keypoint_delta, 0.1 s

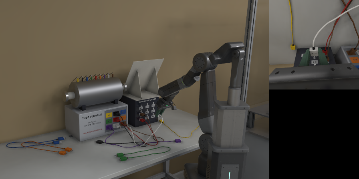R 172 665 1881, -31 87 38, -78 0 -62, 24. Base. Camera 781, 0 25 97, 100 -1 0

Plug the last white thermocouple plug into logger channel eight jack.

R475538536483500488520500519 B500500500
